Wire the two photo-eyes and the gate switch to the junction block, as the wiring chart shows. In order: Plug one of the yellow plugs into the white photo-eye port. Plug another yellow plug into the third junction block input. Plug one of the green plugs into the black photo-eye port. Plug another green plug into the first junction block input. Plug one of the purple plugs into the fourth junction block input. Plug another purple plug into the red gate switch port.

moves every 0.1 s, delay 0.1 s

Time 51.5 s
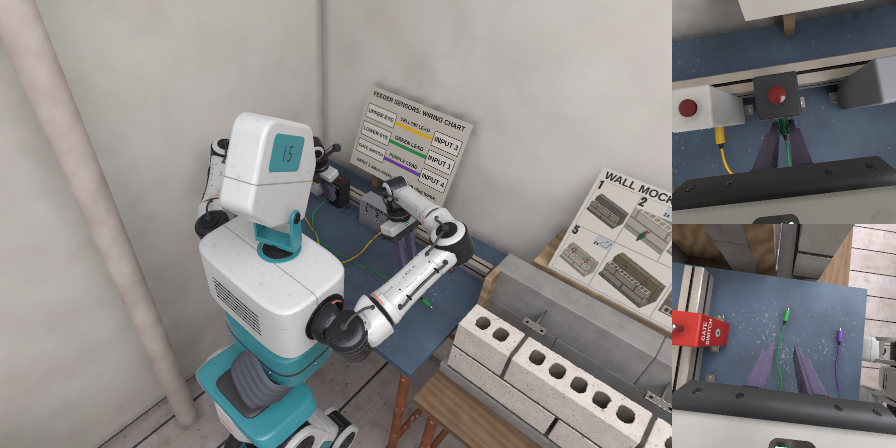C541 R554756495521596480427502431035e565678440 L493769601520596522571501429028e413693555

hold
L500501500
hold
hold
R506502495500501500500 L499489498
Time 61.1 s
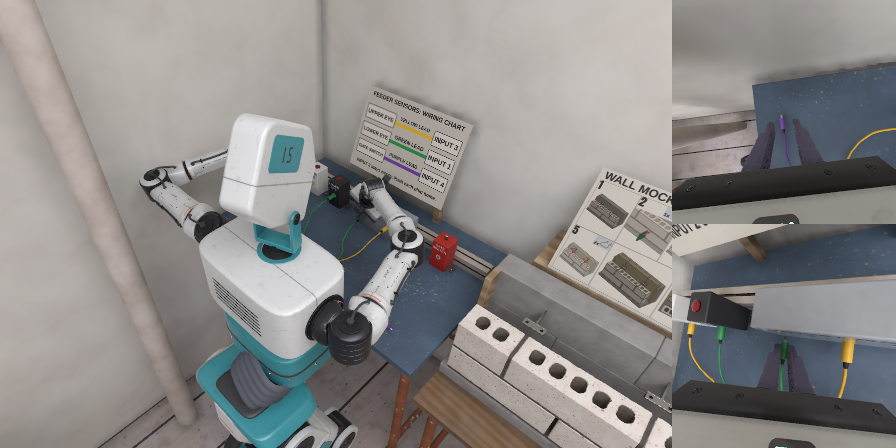C541 R522770568490586549563544436014e545705463 L416756575479596520570501572034e364706533

hold
hold
R499500501501500500500
hold
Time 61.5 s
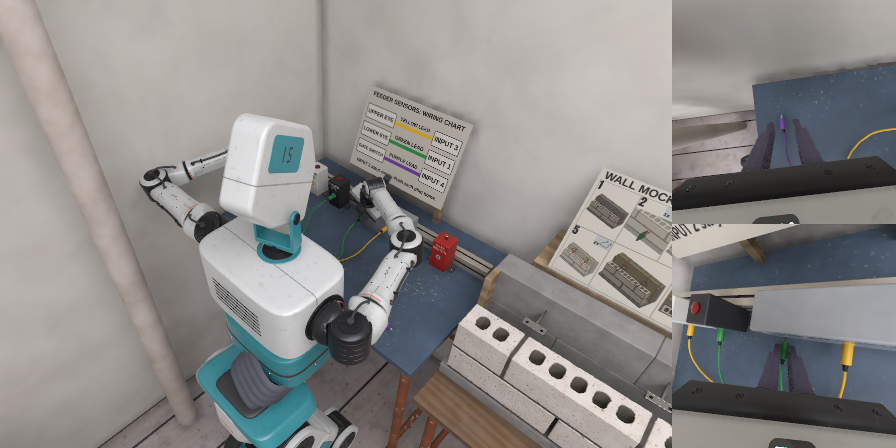C541 R523770569490586549563544436014e545705463 L416756575479596520570501572034e364706533

R500500501
R501500502
R502500503
R502500503
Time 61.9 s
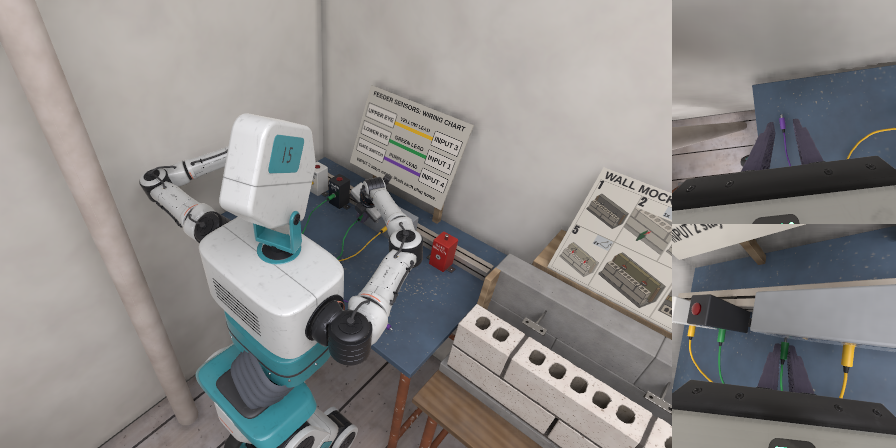C541 R523770569490586550563544436014e544705463 L416756575479596520570501572034e364706533

R503500504
R504500505
R505500506
R505500506
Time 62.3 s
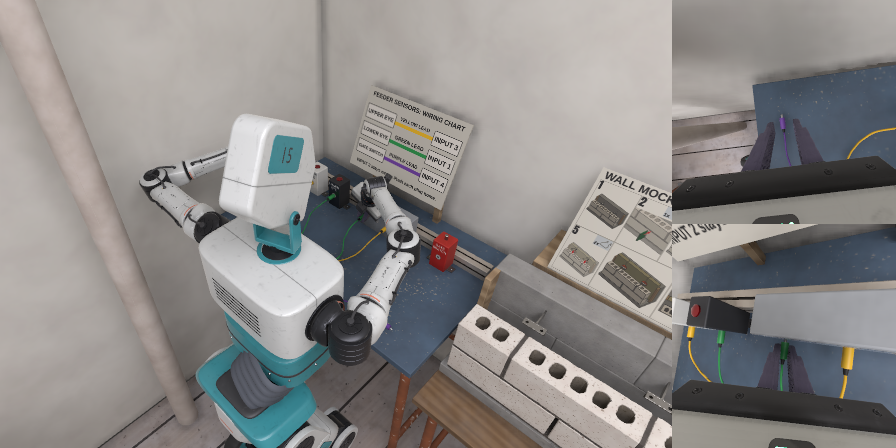C541 R524770570490587549563544436014e543705464 L416756574479596520570500572034e364706533

R506500507
R507500508
hold
hold
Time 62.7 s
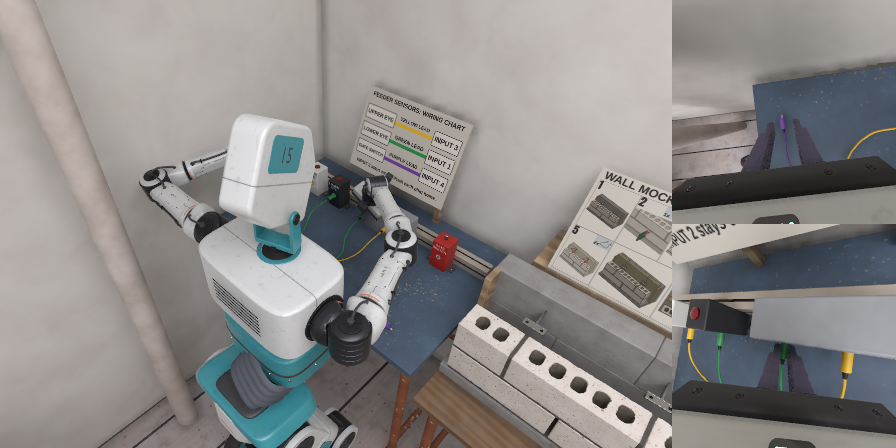C541 R525770571489587549563544436014e542706465 L416756574479596520570500572034e364706533

R505500506
hold
R506500507
hold
hold
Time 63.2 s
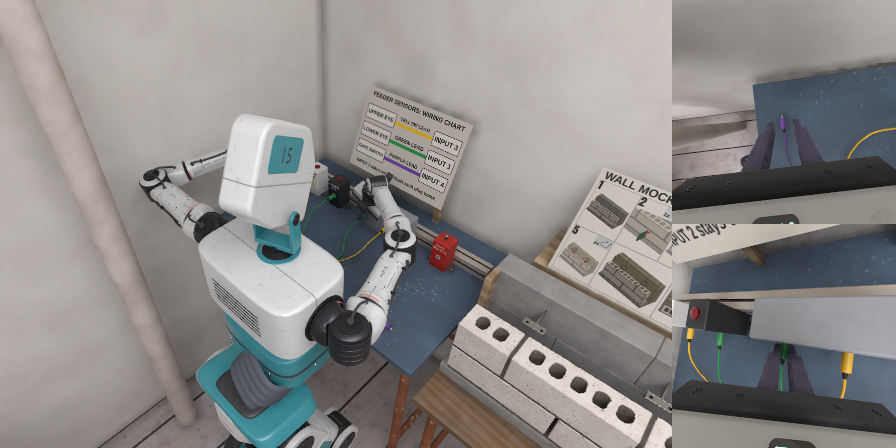C541 R525770571489587548563544436014e541706465 L416756574479596520570500572034e364706533

R505500506
R503500505
R501500503
R500500501502500500500
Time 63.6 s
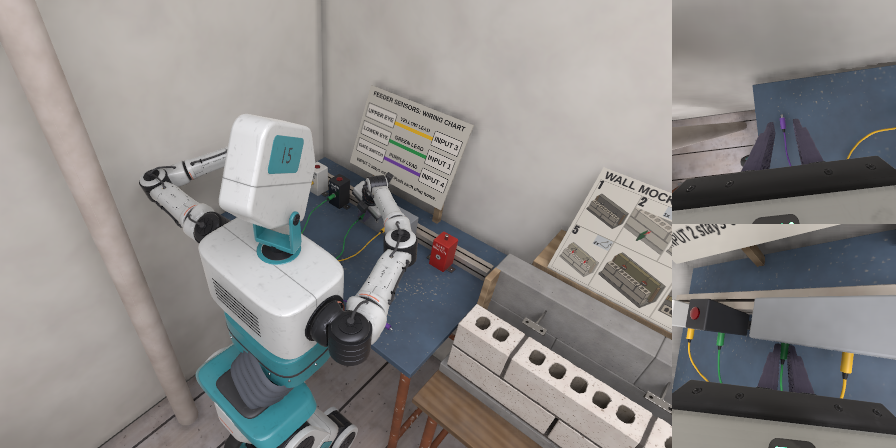C541 R525770571490587549563544436014e541706465 L416756574479596520570500572034e364706533

R498500499
R497500498
hold
hold
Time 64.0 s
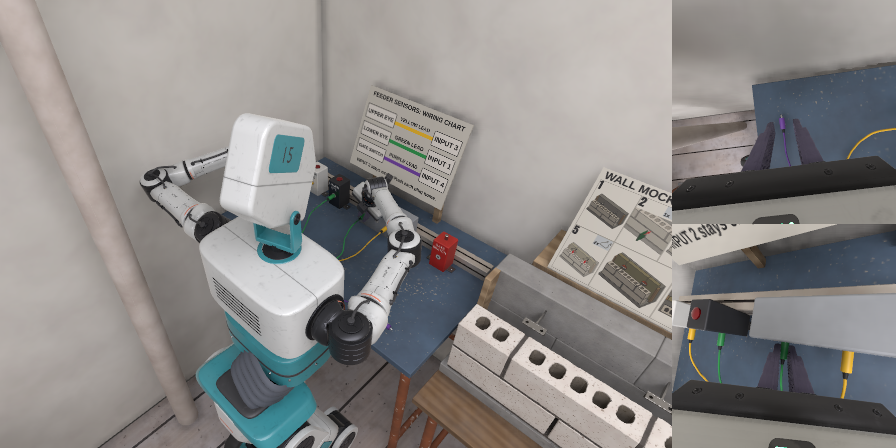C541 R525770571490586551563545437014e544706464 L416756575479596519570501572034e364706533

R497500498499499500521
hold
hold
R496500498500500501500
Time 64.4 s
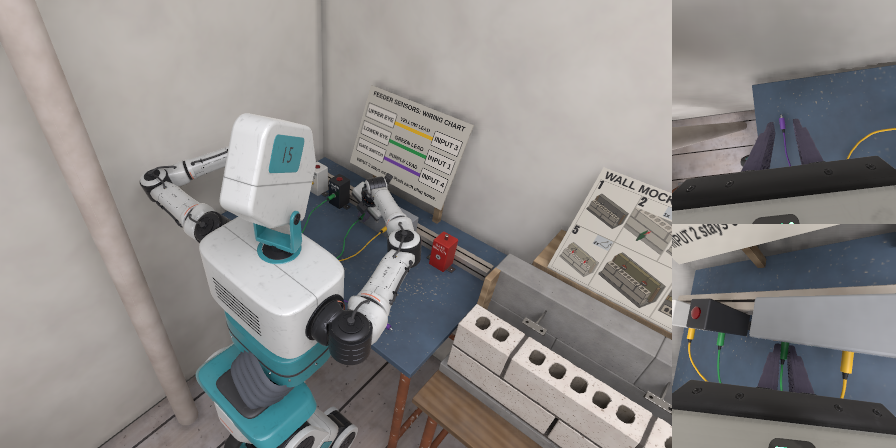C541 R525770571490586550564544437014e543706464 L416756575479596520570501572034e364706533

hold
hold
hold
hold
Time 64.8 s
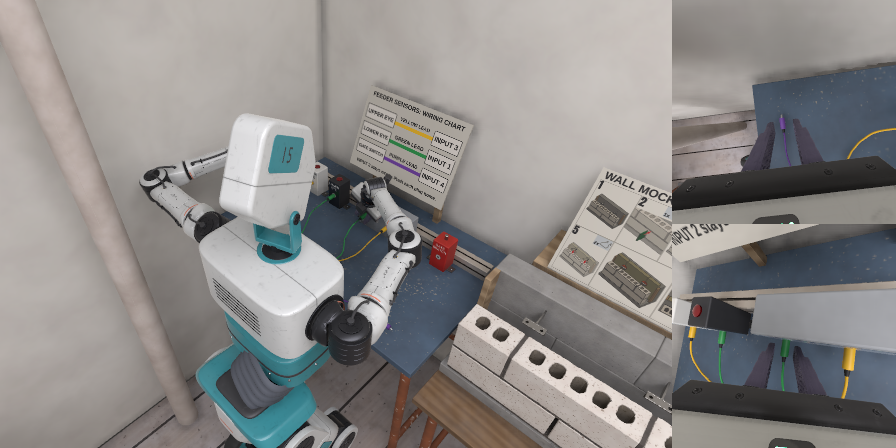C541 R523770570490586551563545437035e544705464 L416756575479596520570501572034e364706533

R502490496
R504481491
R505476486498501499500
R504475481497503498500
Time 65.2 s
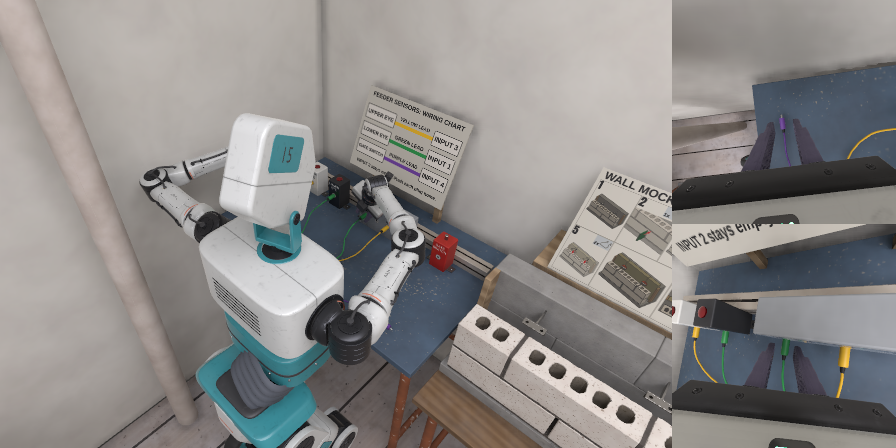C541 R524766568490586551563545437035e547703462 L416756575479596520570501572034e364706533

R501477474495505496500
R499481468494506495500
R496484464493506494500
R495487462492507494500e503472491
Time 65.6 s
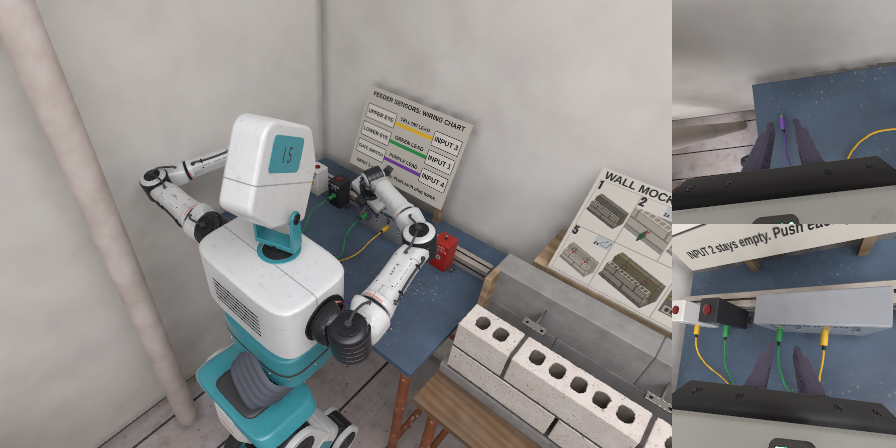C541 R525756557498589546561537430035e552693457 L416756575479596520570501572034e364706533

R495491462492507495500
R496494462492508497500
R496495462492508498500
R496495461492508499500
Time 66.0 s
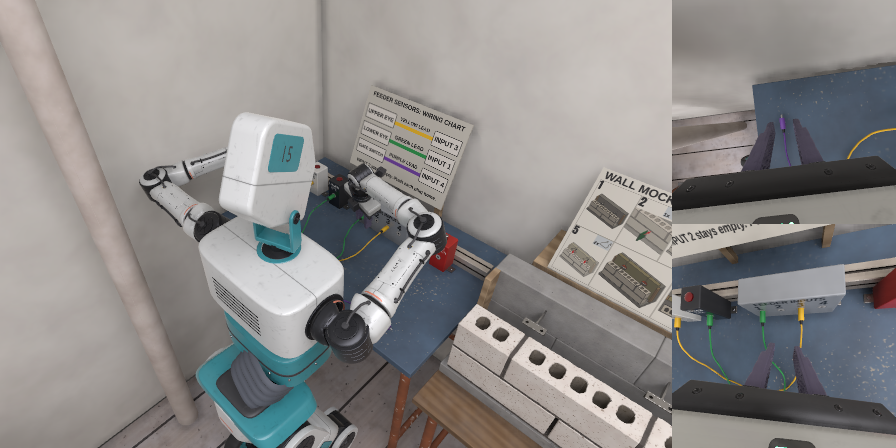C541 R523751541509593536555525420035e554682453 L416756575479596520570501572034e364706533

R497495461492508499500
R498496461492508499500
R498497461492508499500
R498498460492507499500
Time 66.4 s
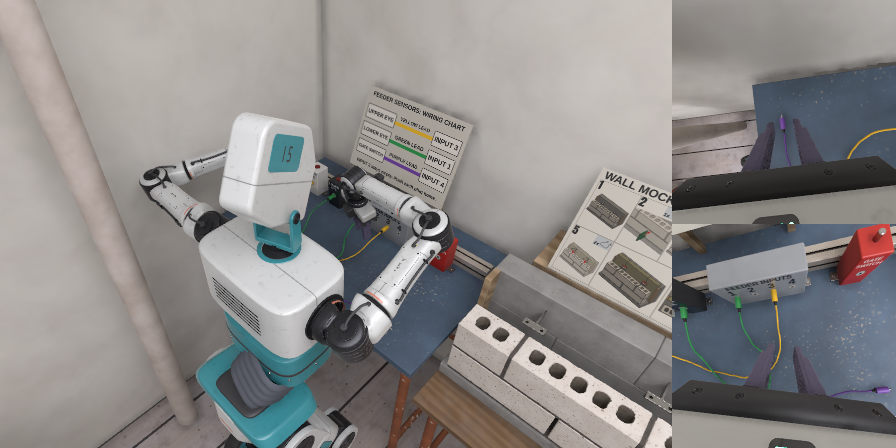C541 R522749524515596524545515412035e556677449 L416756575479596520570501572034e364706533

R498499462492507499500
R499498467493507499500
R500499474494505500500e501493493
R500500481496503500500
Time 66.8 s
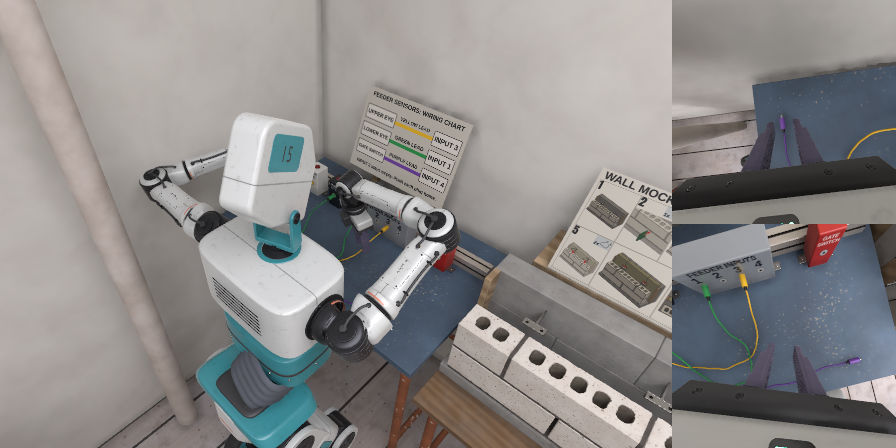C541 R521748509518597514537506407035e558673445 L416756575479596520570501572034e364706533

R500500490498502500500
hold
hold
hold
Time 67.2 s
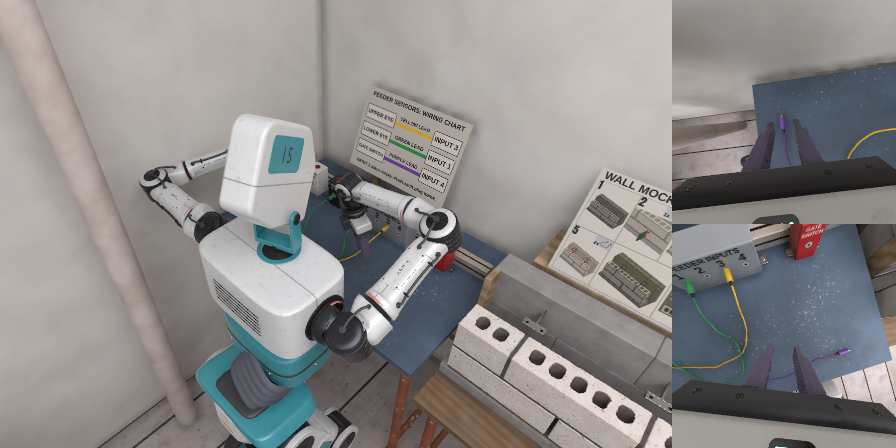C541 R521748502519598509533502405035e559672443 L416756575479596520570501572034e364706533

R504500490499504499500 L500504500
R508501479499508499500 L499508499
R511501471500512499500 L498511498
R512502467500515499500 L498513498499501500500
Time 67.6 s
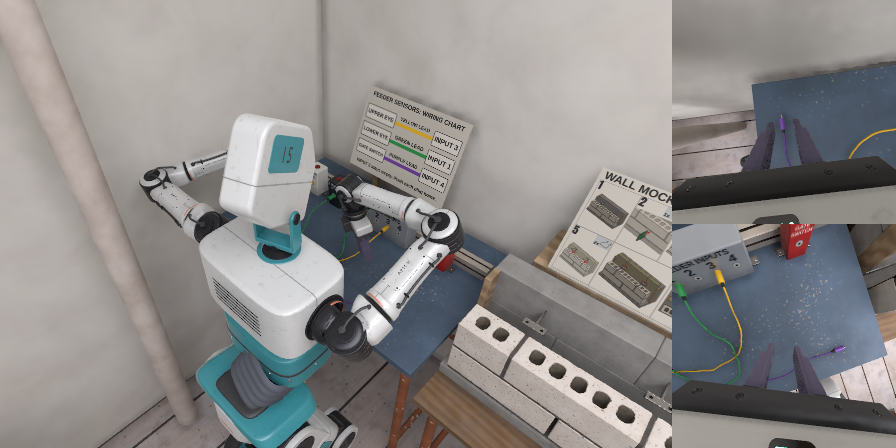C541 R523748498520598507527501404035e560671441 L416758575479596520570501572034e364707533

R513503466499516499500 L499514498
R512503468499516499500 L499514498
R511504470499516498500 L499515498
R510505471499516498500e506495484 L499515499
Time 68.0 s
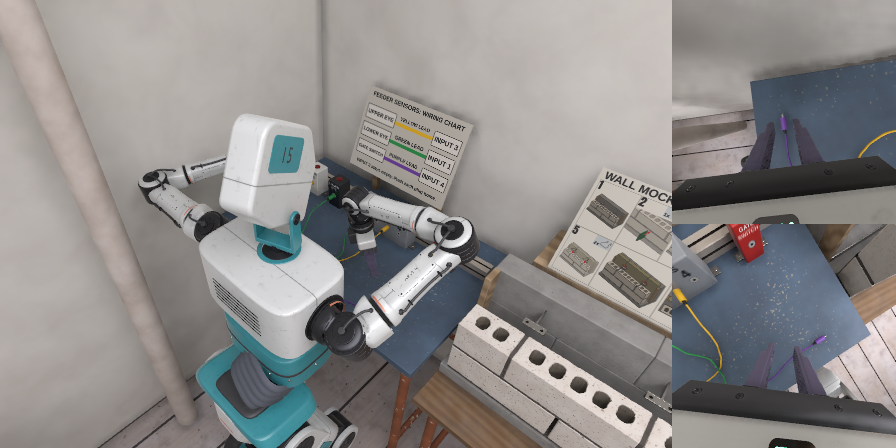C541 R528749484522597502504501400035e565669432 L415764574479596519570501571034e363708531

R509506473499516499500 L499515500
R509507475499515499500 L499514499
R508508477499515499500 L499514499500501500500
R507508479499516498500 L499515500
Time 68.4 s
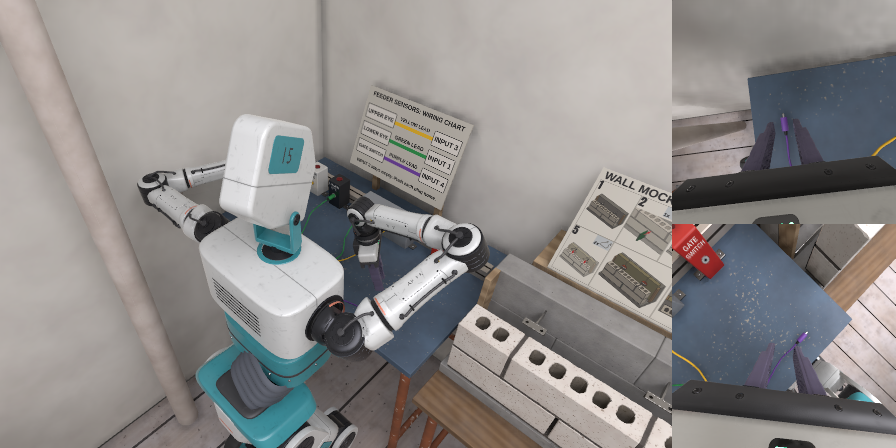C541 R532752472524597495480500402035e568668425 L415770573479596519570501571034e362709531

R506509482499516498500 L500515500
R505510484499516499500 L500514500
R505511486500516499500 L500513500
R504512488500515499500e501500498 L500512500
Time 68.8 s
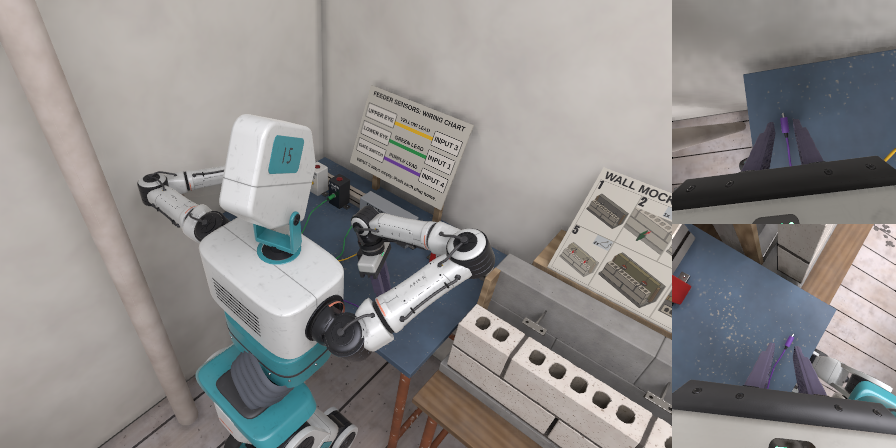C541 R534755465525596490460500408035e570669422 L415776573479596519571502571034e362709530

R503513491499515499500 L500509500
R501513493499515498500 L500506501
R500515495500513499500 L500503500
R500517498500510499500 L500501500
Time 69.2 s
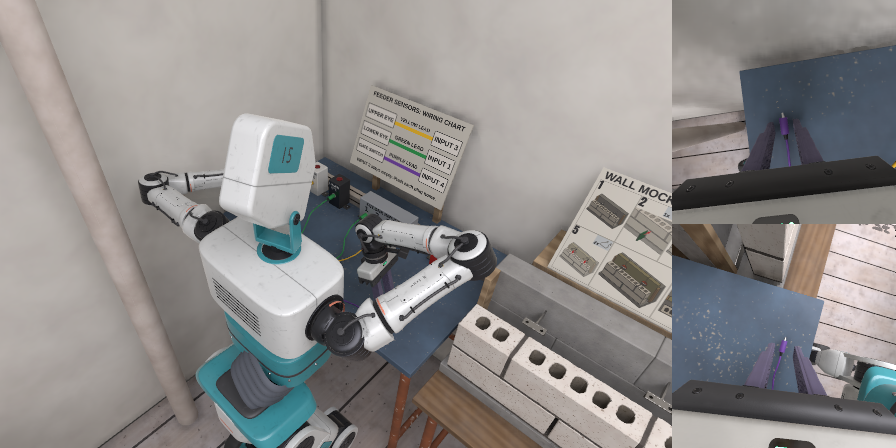C541 R536761460523596482437501422035e571670422 L415781573479596519571502571034e362708531

R500524499500506499500
R500530500
R500529500
R500525500
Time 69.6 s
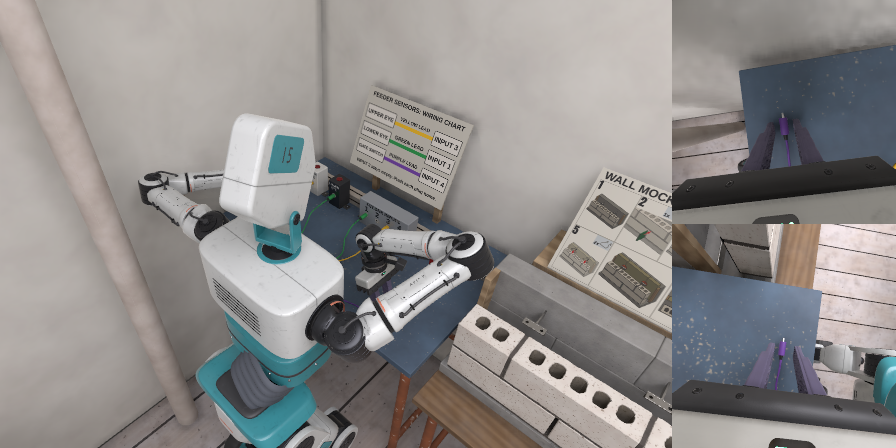C541 R536772459522595480429501429035e571675427 L415781573479596519571501571034e362708531

R500520500
R500514500
R500507500
hold
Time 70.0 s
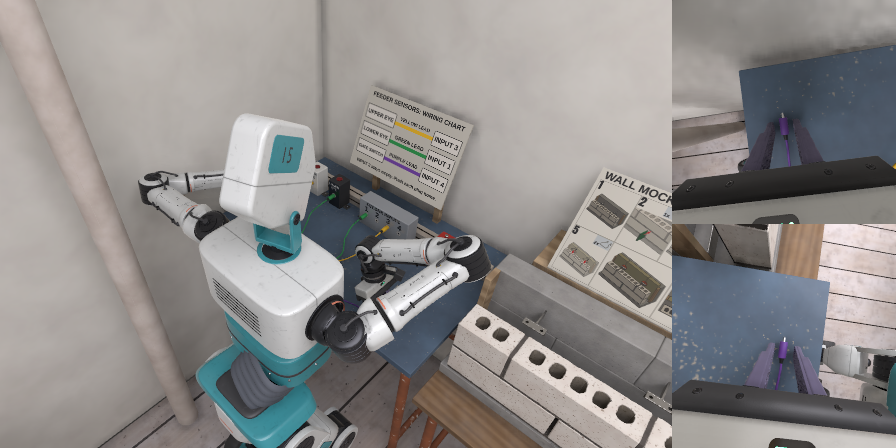C541 R536781459522595480430502429035e572680430 L415781573479596519571501571034e362708531

R500500500
hold
R500500500500500500466 L500500500500500500466
hold
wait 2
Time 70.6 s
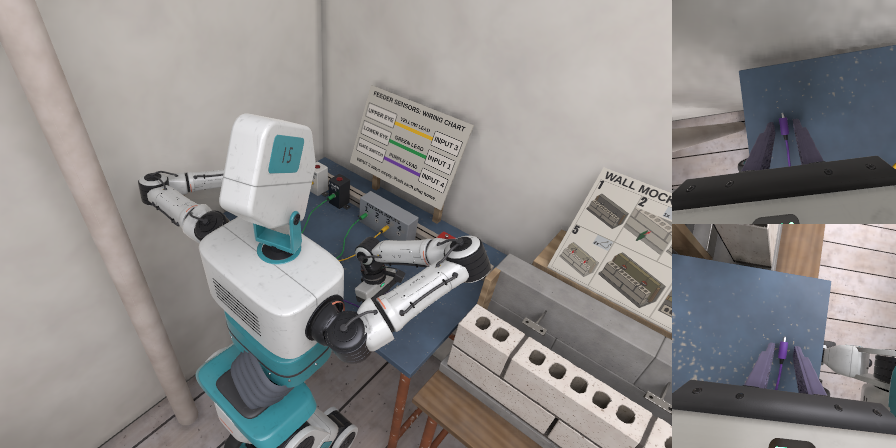C541 R536781459522595480430502429035e572681430 L415781573479596519571501571034e362708531

hold
hold
hold
hold
R500495501500497500500 L503491498500503500500
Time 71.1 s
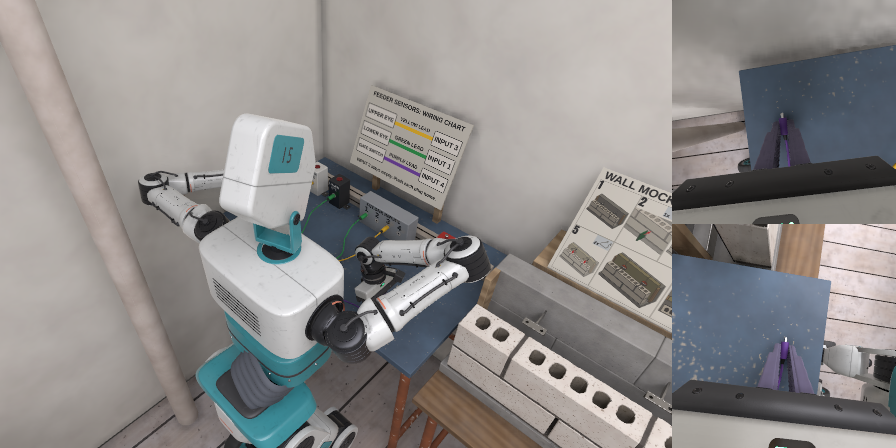C541 R536781459522595480430502429013e572681430 L415781573479596519571501571013e362708531

R500490501500493500500 L506481496500506500500
R501486501500491501500e498488494 L510475493500509500500
R501485502500489501500 L514474492500512501500
R501486504501488500500 L518477491500514501500
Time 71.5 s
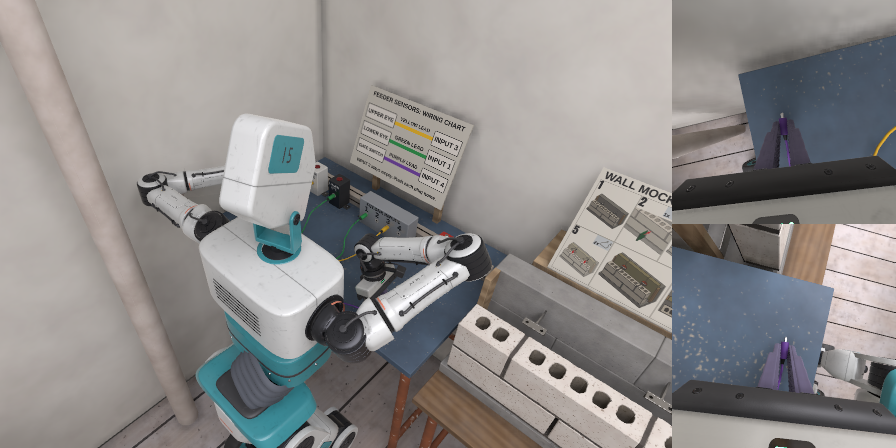C541 R536777459523596482436501423013e572678429 L417774572481596521577501564013e362709530

R501488504501488500500 L523481490500515500500
R503490504500488500500 L527483488500515500500
R504491504500488500500 L531485487500515500500
R505492505501488500500 L534487487500515500500
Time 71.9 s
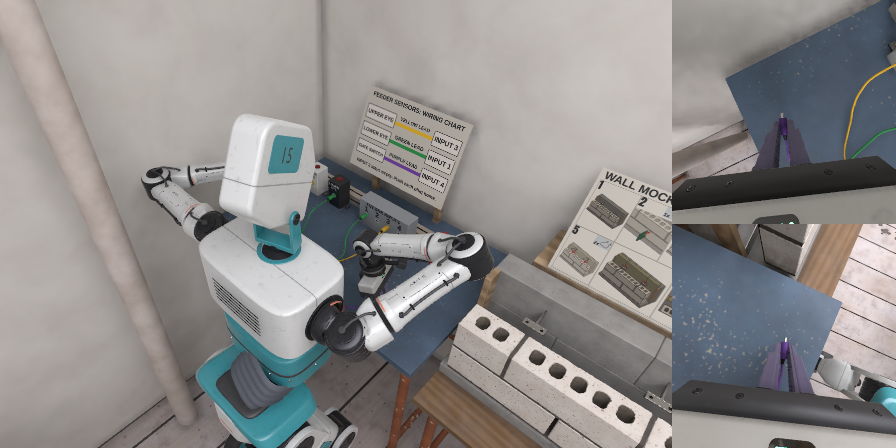C541 R537771461526596488453502412013e571674426 L428764567486596526590501543013e365706534

R506492506501488500500 L536488487499515499500
R507493507501488499500 L537490487499515499500
R508493508501488499500 L537492488500515500500
R509493509501488500500 L536494488500515500500e526482515
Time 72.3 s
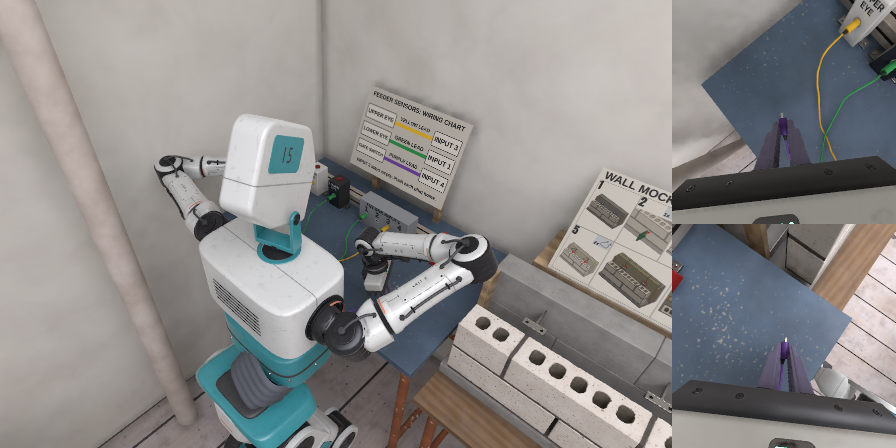C541 R540768464528596495471504405013e572673423 L444759562492596528598501522013e374699541

R510494510501488500500 L536496487499514499500
R510495510501488500500 L535497488499513499500
R511495511501488500500 L534498488500512499500
R511496511501488500500 L534499488500512498500e526487508
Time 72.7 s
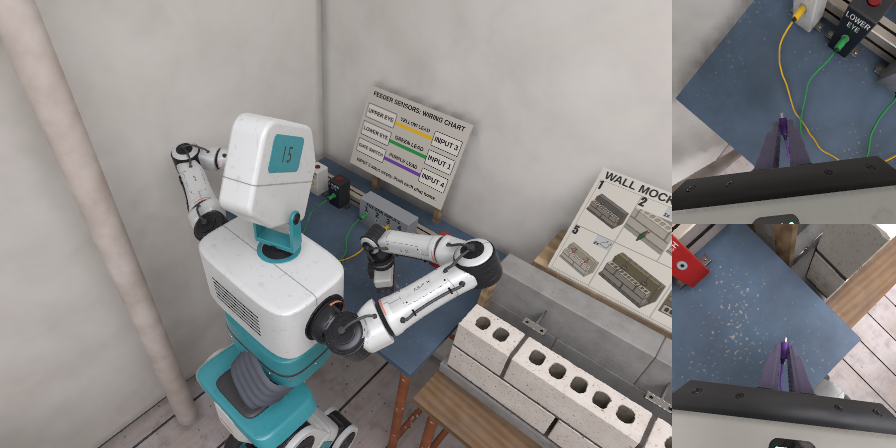C541 R544766468529596501489505401013e574673419 L459758557498596528600501501013e386692548

R511497511501488499500 L534499488499512498500
R511498511501488499500 L535498489499511499500
R511498511501488500500 L536499489500511499500
R511499512501488500500 L536499489500512498500
